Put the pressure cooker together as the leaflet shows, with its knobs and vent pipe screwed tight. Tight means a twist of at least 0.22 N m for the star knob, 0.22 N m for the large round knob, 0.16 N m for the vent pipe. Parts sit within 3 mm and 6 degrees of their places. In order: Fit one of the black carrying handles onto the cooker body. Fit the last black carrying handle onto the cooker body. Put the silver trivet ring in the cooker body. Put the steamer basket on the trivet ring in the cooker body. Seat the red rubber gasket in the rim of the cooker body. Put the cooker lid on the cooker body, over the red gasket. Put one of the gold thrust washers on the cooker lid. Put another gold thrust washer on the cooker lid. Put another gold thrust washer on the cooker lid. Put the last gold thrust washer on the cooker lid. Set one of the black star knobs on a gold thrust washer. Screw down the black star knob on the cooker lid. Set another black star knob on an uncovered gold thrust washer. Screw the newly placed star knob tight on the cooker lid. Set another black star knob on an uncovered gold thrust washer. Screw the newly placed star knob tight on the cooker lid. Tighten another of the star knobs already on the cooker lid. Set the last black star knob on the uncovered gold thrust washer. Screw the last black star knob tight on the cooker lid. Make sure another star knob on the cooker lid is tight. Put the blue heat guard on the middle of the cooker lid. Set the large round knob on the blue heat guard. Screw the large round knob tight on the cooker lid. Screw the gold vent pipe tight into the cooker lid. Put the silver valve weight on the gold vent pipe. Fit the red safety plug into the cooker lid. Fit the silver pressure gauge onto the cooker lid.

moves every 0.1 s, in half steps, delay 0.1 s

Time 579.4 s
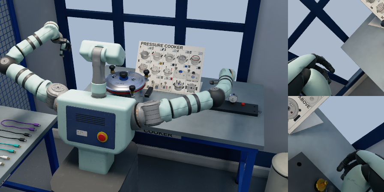C531 R613749665500600500528500596021t513516591i513564592m505536562e581698574 L389693687500600499472499404037t513495595i513427596m506464562e333677617

R501528498499500498500
R501540498
R501544498
R499536498
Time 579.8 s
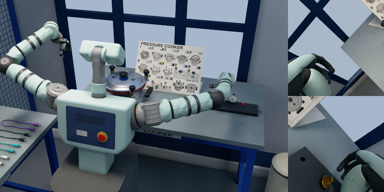C531 R614757665500600500528500596021t513516591i513564592m505536562e581700575 L389693687500600499472499404037t513495595i513427596m506464562e333677617

R499522498t501503500i501497500
R499510496t501505500i501495500
Ri501495500
R498498499i500495500
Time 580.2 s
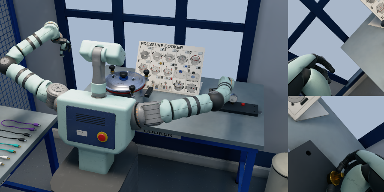C531 R614762665500600500528500596016t514519591i514560592m505536562e581703575 L389693687500600499472499404037t513495595i513427596m506464562e333677617

Ri500495500
Rt500502500i500495500
Rt500498500i500499500
Rt500501499i501497498m500500499
Rt500505498i501495497m500500497
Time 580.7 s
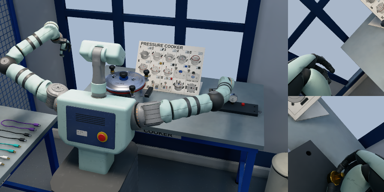C531 R614762665500600500528500596013t514520591i514556592m505536562e581703576 L389693687500600499472499404037t513495595i513427596m506464562e333677617

R499494496t501507498i501494497
R499480496m500500497
R496464499t501507498i501492498m500500497
R484452501
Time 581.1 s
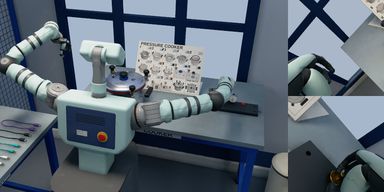C531 R614760665500600500528500596011t514522590i515555591m506536559e581703575 L389693687500600499472499404037t513495595i513427596m506464562e333677617

R466448500500498500500m500500497
R438450502
R413454503500498500500e500464487
R403454504501496502500t500507497i501492496m500500498e498464488
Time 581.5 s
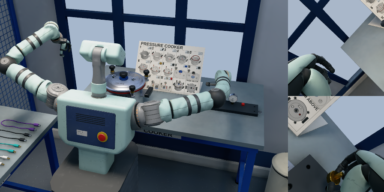C531 R606751666501600500528500596011t514522591i514555592m506536556e582697572 L389693687500600499472499404037t513495595i513427596m506464562e333677617

R399454503
R399456503498498501500
R399454505500496500500m500501499
R399456505
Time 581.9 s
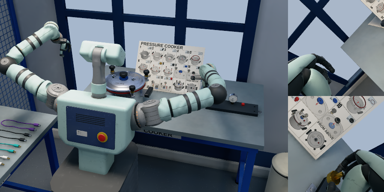C531 R585741667501600500526500597011t514522591i514555592m506536554e582690570 L389693687500600499472499404037t513495595i513427596m506464562e333677617

R399456503499496502500
R399458503
R399458505499496502500
R399458505500496500500
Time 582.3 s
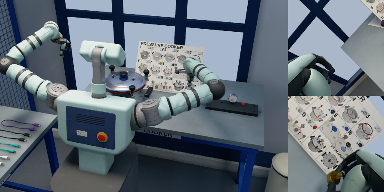C531 R563732668500600500523500597011t514522591i514555592m506537553e580686574 L389693687500600499472499404037t513495595i513427596m506464562e333677617

R399458505500496500500e476474545
R399458503
R399458503501496502500
R399460503
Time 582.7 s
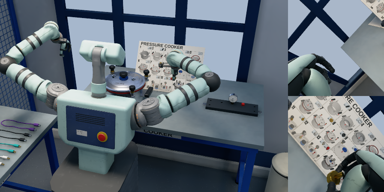C531 R540724669501600500521500598011t514522591i514555592m506537553e575681583 L389693687500600499472499404037t513495595i513427596m506464562e333677617

R399462503500496500500
R399464505
R399464505501496502500
R399466503
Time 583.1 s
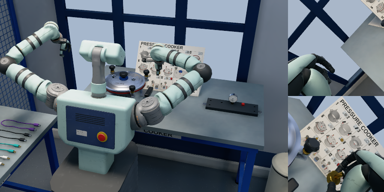C531 R518716671501600500519500598011t514522591i514555592m506537553e566675594 L389693687500600499472499404037t513495595i513427596m506464562e333677617

R398468501500498500500
R396472502500496500500
R397472504501496502500
R397472504501496502500
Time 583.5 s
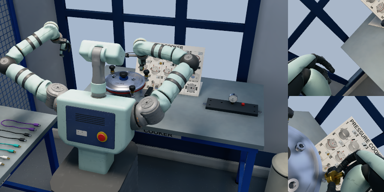C531 R495709672501600500516500599011t514522591i514555592m506537553e552668605 L389693687500600499472499404037t513495595i513427596m506464562e333677617

R397474504
R399476503502496501500
R401486503
R416520500501496502500
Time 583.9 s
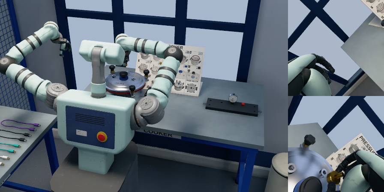C531 R471704674500600500514500599011t514522591i514555592m506537553e534663613 L389693687500600499472499404037t513495595i513427596m506464562e333677617

R439550499501496502500
R469554501
R491540498502498501500
R501518496
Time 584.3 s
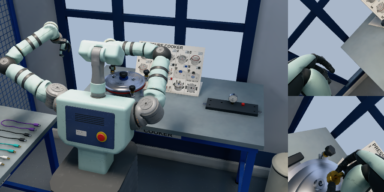C531 R457713674500600500512500599011t514522591i514555592m506537553e523666618 L389694687500600499472499404037t513495595i513427596m506464562e333677617

R503502497
hold
hold
R501498498
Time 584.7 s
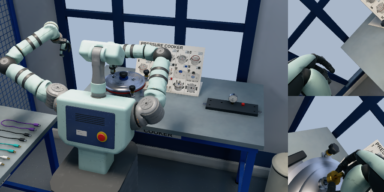C531 R457716674500600501511499599011t514522591i514555592m506537553e523667619 L389693687500600499472499404037t513495595i513427596m506464562e333677617

hold
R505498496
hold
hold
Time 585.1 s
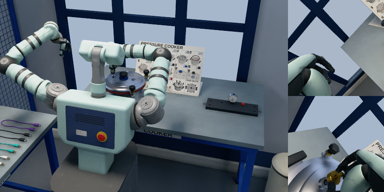C531 R457716674500600500511500599011t514522591i514555592m506537553e523667619 L389694687500600499472499404037t513495595i513427596m506464562e333677617

hold
R501500498
R501504498
R501508496
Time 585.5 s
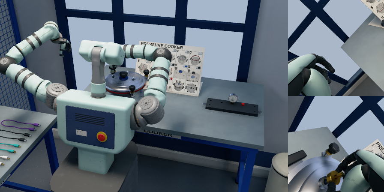C531 R457716674500600500511500599011t514522591i514555592m506537553e523667619 L389693687500600499472499404037t513495595i513427596m506464562e333677617

R501508496
R501506498
R501506498
R501508498
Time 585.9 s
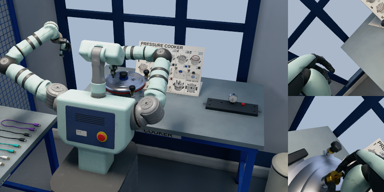C531 R457719674499600500511500599011t514522591i514555592m506537553e523668619 L389693687500600499472499404037t513495595i513427596m506464562e333677617

hold
hold
hold
R501500496499546498500
R501500496498592499500t500505498i501493497
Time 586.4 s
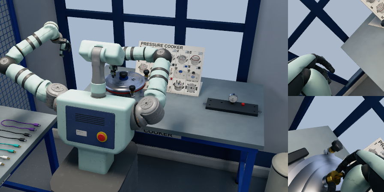C531 R457720674499600501511499599011t514523590i514555592m506537553e523669620 L389693687500600499472499404037t513495595i513427596m506464562e333677617

R499498496500608500500t500502500i500498500
R499498496502594499500t500499500i500500501
R501498498502518499500t500498500i500501500
R504500499500436500500t500497500i500502500
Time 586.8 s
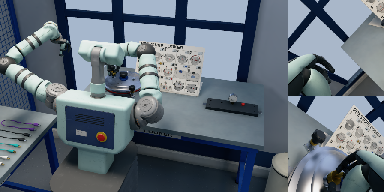C531 R457720674500600500573500568012t514522590i514556592m506537553e502661617 L389694687500600499472499404037t513495595i513427596m506464562e333677617

R504500499500398500500t500497500i500502499
R502498499500390500500i500502500
R499496498500390500500
R499496498501390502500t500503500i500497500m500499509
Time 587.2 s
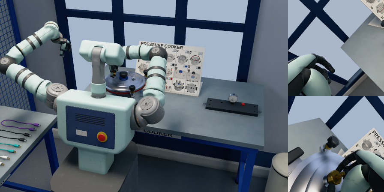C531 R457720674500600499518501598016t514519590i514558592m506537553e521668620 L389693687500600499472499404037t513495595i513427596m506464562e333677617

R501496498501392502500t501505500i501495500
R502496499501398502500i501495500
R500496500501436504500t501503500i500500499
R501498498501486502500t500499500i500498499
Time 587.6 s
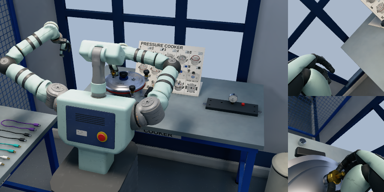C531 R457720674501600499442501581012t514522591i515557592m505536561e536685621 L389693687500600499472499404037t513495595i513427596m506464562e333677617

R501498496500542500500t499502499i500495498m500500499
R501498496500586500500t499505498i501492497m500500497
R503496495500606500500t500507497i501492497
R503496495502610499500t501508497i501492497m500500497
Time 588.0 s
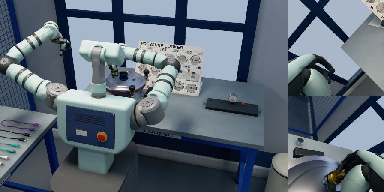C531 R457720674500600499463501593011t514522590i514555591m506536561e533680621 L389693687500600499472499404037t513495595i513427596m506464562e333677617

R501494496502610499500m500500497
R501494496502610499500t501505498i501494498m500500498
R501494496501610498500t500502499i500498499m500500501
R501494496501602498500t500499500i500501500
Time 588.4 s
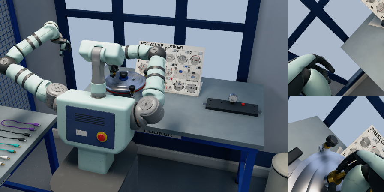C531 R457720674499600499543501590010t514523590i514555591m505537557e514664618 L389693687500600499472499404037t513495595i513427596m506464562e333677617

R501494498502564499500t499498500i500501500
R503494497502516499500t499498500i500502500
R505496496500458500500t500497500
R504498499500414500500i500502500
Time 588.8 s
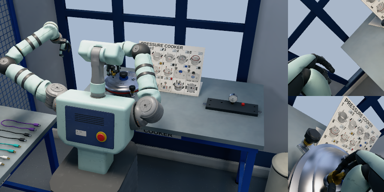C531 R457720674500600500579500561013t513521590i514557592m505537559e499660616 L389694687500600499472499404037t513495595i513427596m506464562e333677617

R502498499500396500500t500499500
R501498498500390500500t500501500
R499498498501390502500
R500496500501392502500t501503500i500497500m500500503
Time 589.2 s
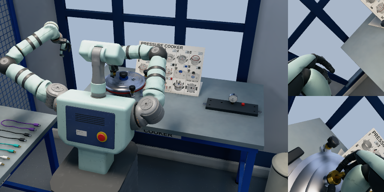C531 R457720674500600499518500598016t513519590i514559592m505537559e521667619 L389693687500600499472499404037t513495595i513427596m506464562e333677617

R502496499501392502500t501505500i500495500
R502498499501398502500i500495500
R500498500501436502500i500500499
R499498498501486502500t500500499i501497498
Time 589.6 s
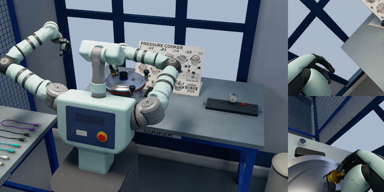C531 R457720674500600500441500581011t514523591i514557592m505536562e536684621 L389693687500600499472499404037t513495595i513427596m506464562e333677617

R498498494500542500500t500503498i501494497m500500498
R500498494498588501500t500505498i501493498m500500497
R501496496500606500500i501493498
R501496496502610499500t501506498m500500497
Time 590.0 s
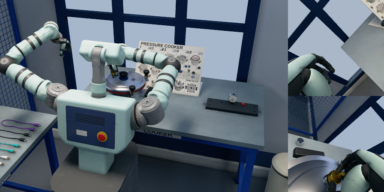C531 R457720674500600499463501593011t514523590i514556591m505537560e533679621 L389693687500600499472499404037t513495595i513427596m506464562e333677617

R501496496502610499500
R501496496502610499500
R501496496501612498500t500502499i500498499m500500501
R501496498501604498500t500499500i500501500
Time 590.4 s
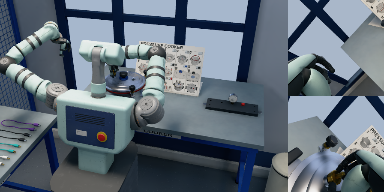C531 R457720674499600500543501590011t513523590i515555591m505537557e513663618 L389693687500600499472499404037t513495595i513427596m506464562e333677617

R501496498502564499500t500498500
R503496497502514499500t500497500i500502500
R506496498500458500500t500497500i500502500
R504498499500414500500
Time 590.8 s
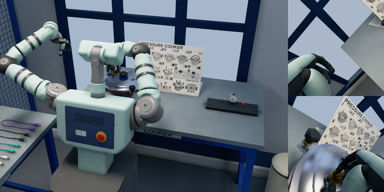C531 R457720674500600500579500561013t513521590i514557592m505537559e498660616 L389694687500600499472499404037t513495595i513427596m506464562e333677617

R501498498500396500500t499500500
R501496498500392500500
R500496500501390502500
R500498500501390502500t502502500i500497500m500500504
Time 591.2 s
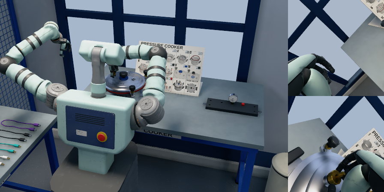C531 R457720674500600500518500598016t512519590i514559592m505537559e521667619 L389693687500600499472499404037t513495595i513427596m506464562e333677617

R501498498501392502500t502505500i500495500
R502498499501400502500i500495500
R500498500501438502500i500500499
R499498496501478502500t500499500i500498499
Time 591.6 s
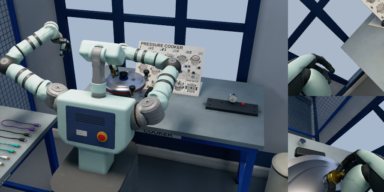C531 R457720675500600500442500581011t514523590i514557592m505537562e536684621 L389693688500600499472499404037t513495595i513427596m506464562e333677617

Rt500503499i501495498m500500498
Rt500506498i501492497m500500497
R501498498498508501500
R503498495498546501500t501507497i501492497m500500497
